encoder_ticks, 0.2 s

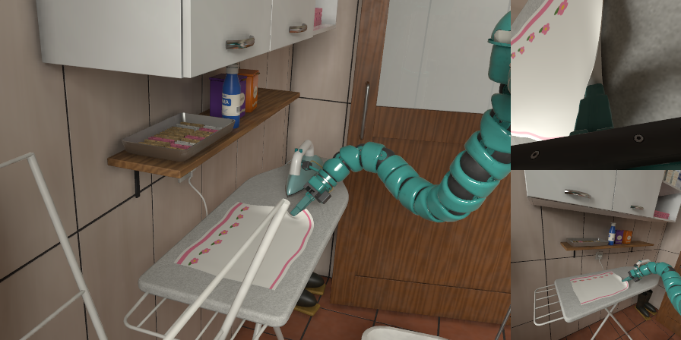R joints 37 9 8 22 60 -34 -14, 631 -393 904, 53 45 -72, 0 -85 -53, 0. Torso joints 775. Camera 272 985 1567, 32 -88 -35, -94 -35 4
2468,2155,2143,2298,2731,1665,1893,0,775

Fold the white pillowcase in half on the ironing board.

2468,2154,2141,2301,2730,1664,1903,23,775
